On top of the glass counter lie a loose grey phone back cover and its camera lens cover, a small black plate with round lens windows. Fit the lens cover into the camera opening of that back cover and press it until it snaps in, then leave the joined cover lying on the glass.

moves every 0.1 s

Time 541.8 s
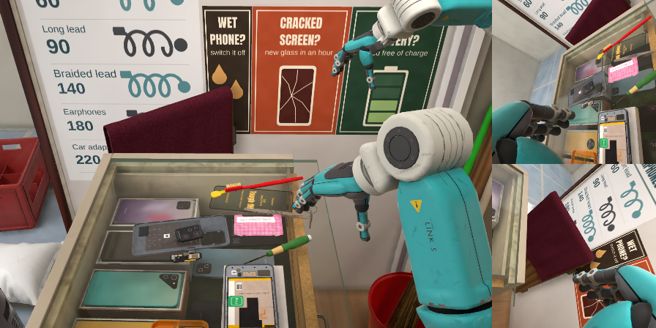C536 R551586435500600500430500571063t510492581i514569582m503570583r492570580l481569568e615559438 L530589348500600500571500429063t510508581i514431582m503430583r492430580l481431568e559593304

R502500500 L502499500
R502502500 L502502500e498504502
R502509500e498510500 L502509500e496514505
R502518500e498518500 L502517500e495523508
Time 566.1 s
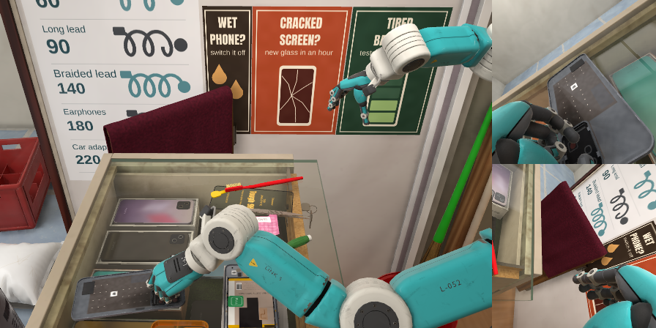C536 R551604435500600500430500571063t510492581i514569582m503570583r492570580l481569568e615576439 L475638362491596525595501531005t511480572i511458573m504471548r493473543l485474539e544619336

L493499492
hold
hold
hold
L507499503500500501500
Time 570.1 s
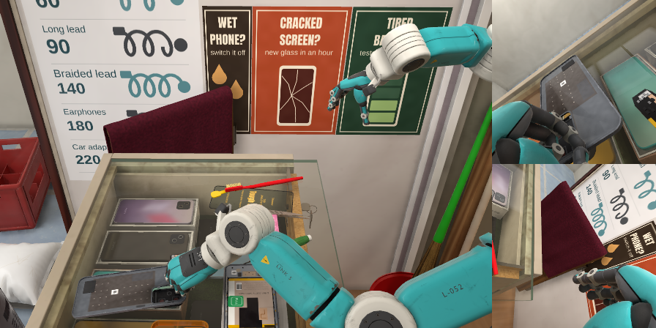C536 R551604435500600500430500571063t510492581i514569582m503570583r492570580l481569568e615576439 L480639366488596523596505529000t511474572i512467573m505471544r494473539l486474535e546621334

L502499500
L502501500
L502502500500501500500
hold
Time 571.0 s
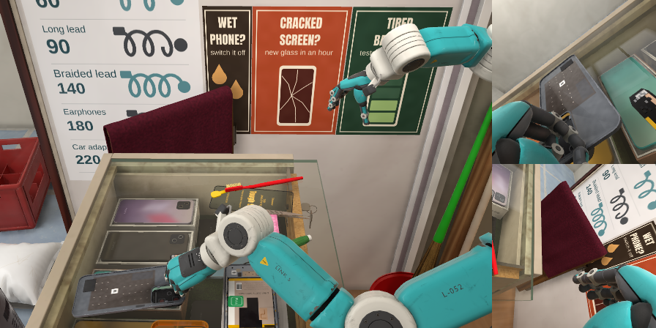C536 R551604435500600500430500571063t510492581i514569582m503570583r492570580l481569568e615576439 L480640367488596524596505527000t511474572i512467573m505471544r494473539l486473535e546621334

L501501499
L502502499
hold
hold
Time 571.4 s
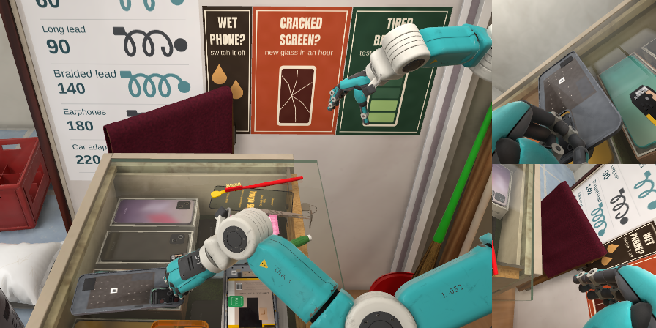C536 R551604435500600500430500571063t510492581i514569582m503570583r492570580l481569568e615576439 L480641366488596524596505527000t511474572i512467573m505471544r494473539l486473535e546621334

hold
L502499500t501498499i501502498
Lt500500501i500501500
Lt500502500i499497500
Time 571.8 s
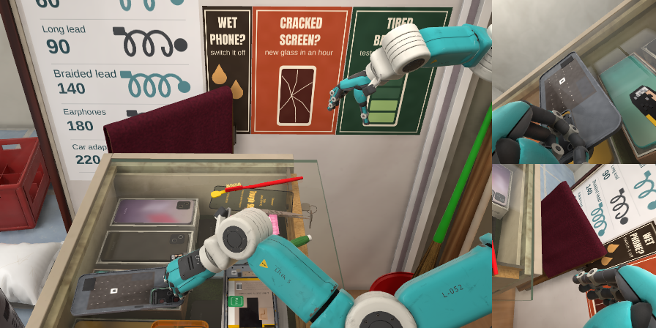C536 R551604435500600500430500571063t510492581i514569582m503570583r492570580l481569568e615576439 L480641366488596524596505527000t511474572i513466573m505471544r494473539l486473535e546621334

Lt500506500i499492500m500500503r500500501l500501501
Lr500500502l500501502
Lm500500503r500500502
Lm500500503r500500502l500500502
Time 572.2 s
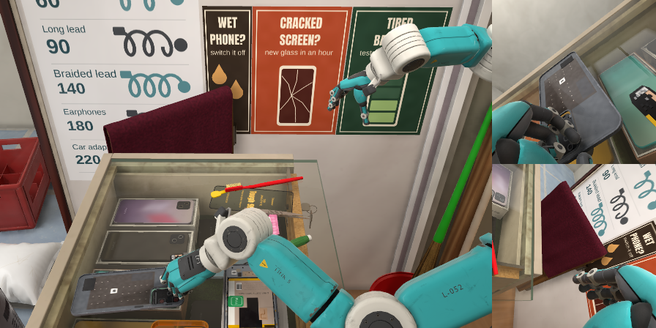C536 R551604435500600500430500571063t510492581i514569582m503570583r492570580l481569568e615576439 L480641366488596524596505527004t511479572i512459573m505471547r494473541l486474537e546621334

Ll500500502
L502497500r500500501
L502493499501500499500r500500501
L499492497r500500501
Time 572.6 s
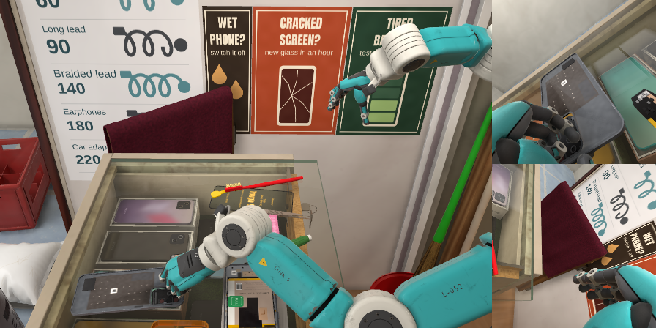C536 R551604435500600500430500571063t510492581i514569582m503570583r492570580l481569568e615576439 L480639366489596524596504527005t511480572i512459573m505471549r494473543l486474539e545621334

L494494493501500498500
L490496489500500498500
L488497487500500498500
L491498490
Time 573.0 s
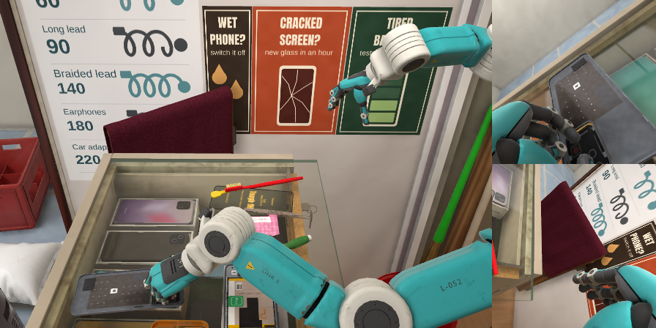C536 R551604435500600500430500571063t510492581i514569582m503570583r492570580l481569568e615576439 L475638362492597525596501527005t511480572i512459573m505471549r494473543l486474539e543618335

L497499495501500499500
hold
hold
L506499503499500501500
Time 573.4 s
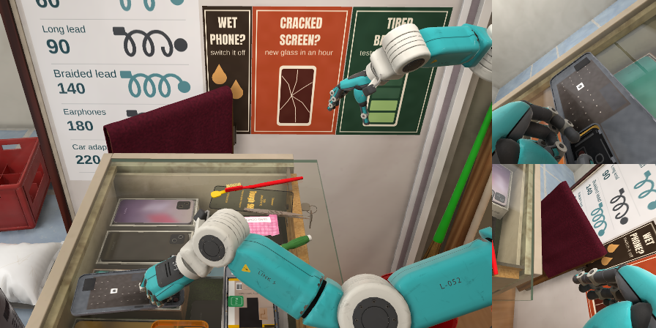C536 R551603435500600500430500571063t510492581i514569582m503570583r492570580l481569568e615576439 L474638361493596526596500527005t511480572i512459573m505471549r494473543l486474539e543617336

L510499507499500502500
L515499510499500503500
L517500511
L514503509499501502500
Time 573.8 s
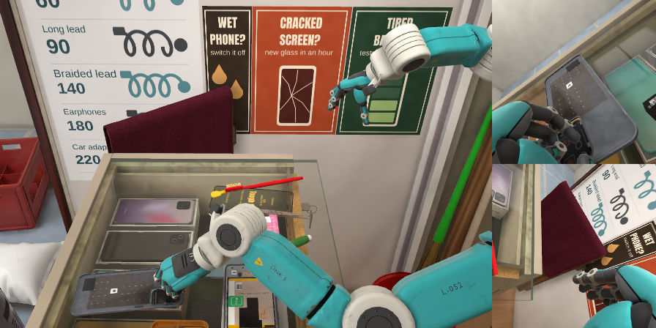C536 R551603435500600500430500571063t510492581i514569582m503570583r492570580l481569568e615576439 L479638366490596524596504527005t511480572i512459573m505471549r494473543l486474539e545620334

L509505506499501502500
L505506503
L503505501
L502503499
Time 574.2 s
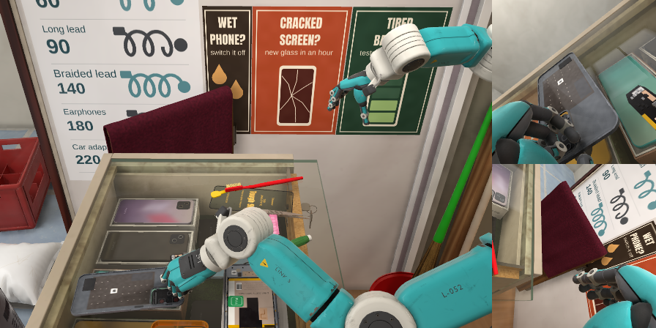C536 R551604435500600500430500571063t510492581i514569582m503570583r492570580l481569568e615576439 L480641367489597523596505526005t511480572i512459573m505471549r494473543l486474539e546622334

hold
hold
Li499499500
hold
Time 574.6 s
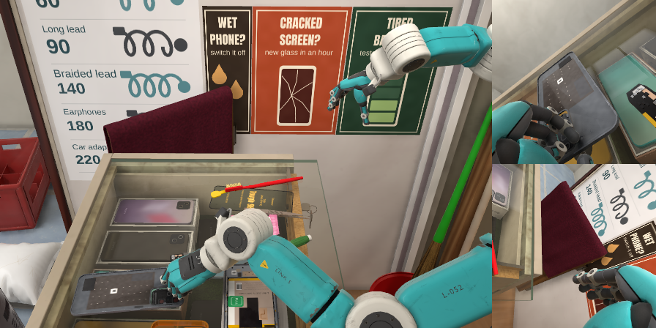C536 R551604435500600500430500571063t510492581i514569582m503570583r492570580l481569568e615576439 L480641367489597523596505526005t511480572i511458573m505471549r494473543l486474539e546622334

Lt500495500i500505500
Li501505500
Li501505500
Lt501497500i501505500
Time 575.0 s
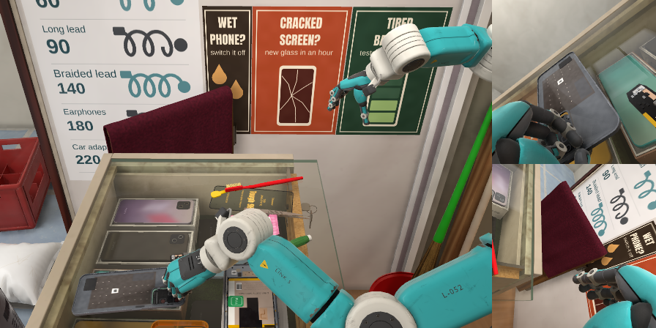C536 R551604435500600500430500571063t510492581i514569582m503570583r492570580l481569568e615576439 L480641367489597524596505526000t511475572i512463573m505471549r494473543l486474539e546622334

Li500505500
Lt500497500
Lt500496500
Lt500498498i500502498
Lt501496496i501506496m500500499r500500499l500500499
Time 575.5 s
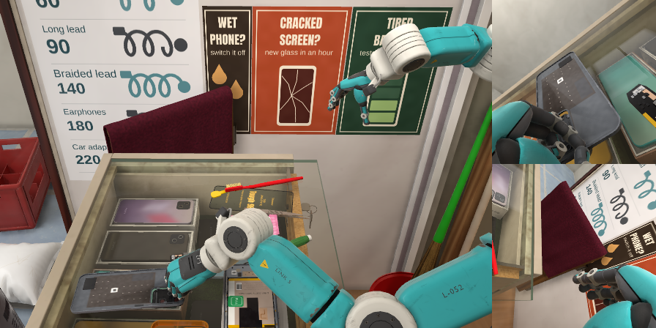C536 R551603435500600500430500571063t510492581i514569582m503570583r492570580l481569568e615576439 L480641367489597524596505526000t511473573i512466574m505471549r494473543l486474539e546622334

Lm500500498r500500498
Lt501495497i501506496l501500498
L503499500t500493497i499506496m500500498r500500498
Lt500496499i499503498m500500498r500500498l501500498
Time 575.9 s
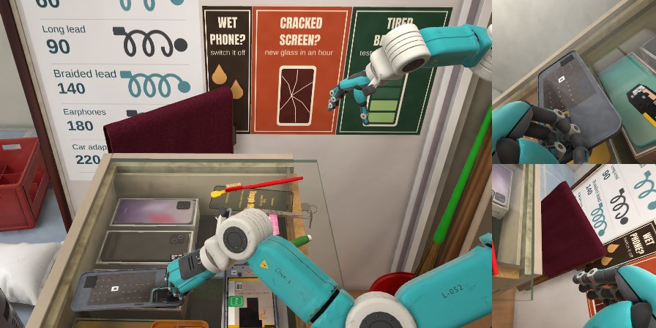C536 R551604435500600500430500571063t510492581i514569582m503570583r492570580l481569568e615576439 L480641367489597524596505526000t511474572i513467573m505471547r494473541l486474537e546622334

L502498500m500500498
L502497500t501496498m500500498l500499499
L502495500t502496498
L502494499500499501500
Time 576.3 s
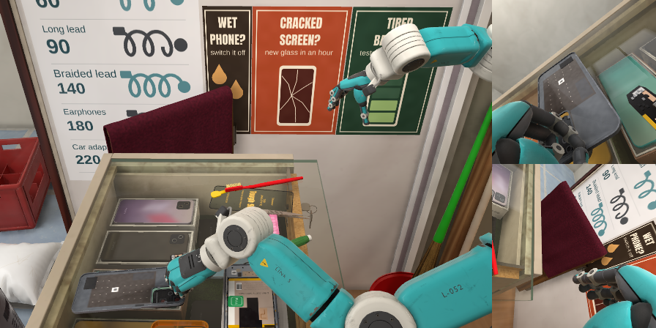C536 R551604435500600500430500571063t510492581i514569582m503570583r492570580l481569568e615576439 L480640367489597524596505526000t510474572i512467573m505471544r494473540l486474536e546621334

L503494499
L503495499500499500500
L503498499500498500500
hold
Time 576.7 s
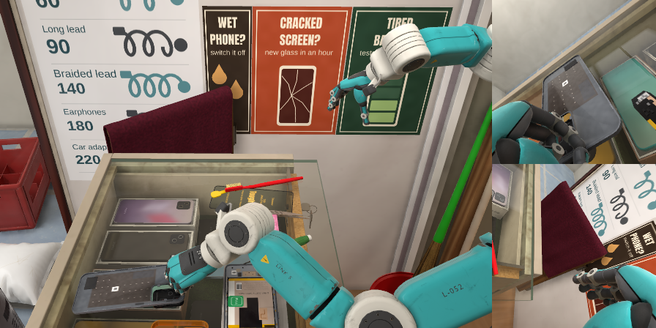C536 R551603435500600500430500571063t510492581i514569582m503570583r492570580l481569568e615576439 L480639367488596523596506528000t511474572i512467573m505471544r494473539l486473536e546621334

L503501500500499500500
L503502500
hold
hold
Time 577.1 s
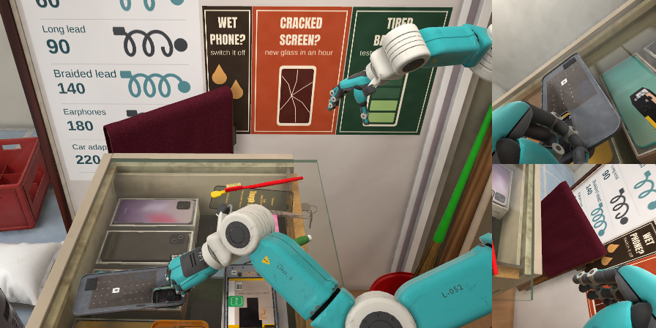C536 R551604435500600500430500571063t510492581i514569582m503570583r492570580l481569568e615576439 L481640367488596523596505529000t511474572i512467573m505471544r494473539l486473536e546622334

L502499499
hold
L502499499500499500500
L502499500500498500500
L502500500500497500500
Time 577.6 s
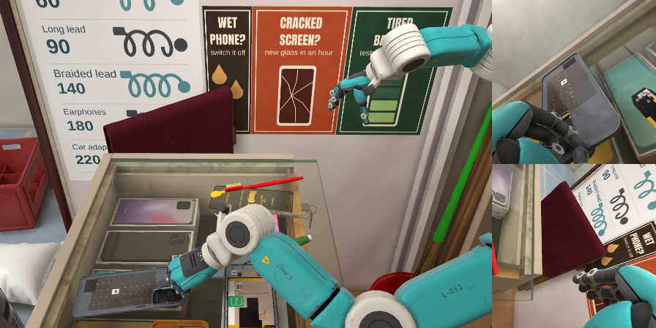C536 R551604435500600500430500571063t510492581i514569582m503570583r492570580l481569568e615576439 L480640367487596523595505531000t511474572i512467573m505471544r494473539l486473536e546622334

L502502499
L502502499
hold
L503500500
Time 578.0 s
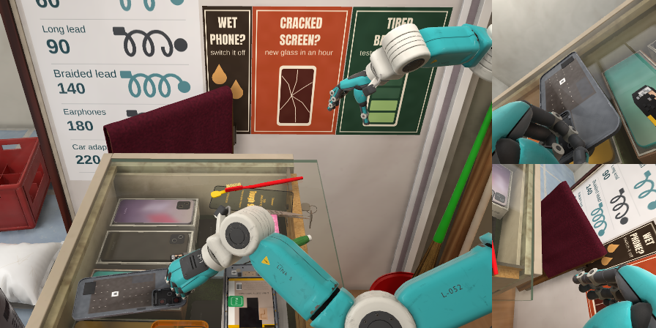C536 R551604435500600500430500571063t510492581i514569582m503570583r492570580l481569568e615576439 L480641366487597523595505532000t511474572i513467573m505471544r494473539l486473536e546622334

hold
hold
Lt503497499
Lt501498499i500502499
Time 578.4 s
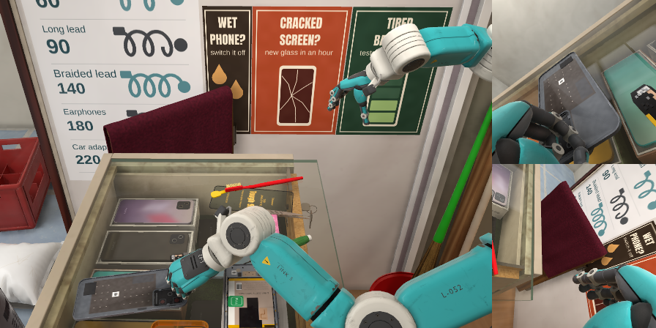C536 R551604435500600500430500571063t510492581i514569582m503570583r492570580l481569568e615576439 L481641366487597523595505532000t511474572i513467573m505471544r494473539l486473536e546622334

Lt500501500i500499500
Lt499503500i500497500
Lt499505500i499495500
Lt500505500i499492500m500500502r500500501l500500501
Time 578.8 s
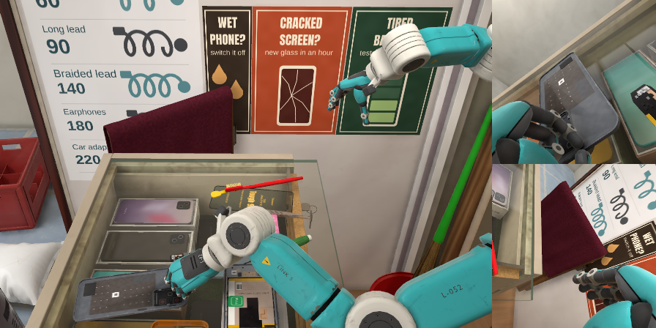C536 R551604435500600500430500571063t510492581i514569582m503570583r492570580l481569568e615576439 L481641366487597523595505532000t511477572i512463573m505471544r494473540l486473536e546622334

Lt500503500i499494500m500500503r500500503l500501502
Lm500500504l500501503
Lr500501502
L502496499r500500501
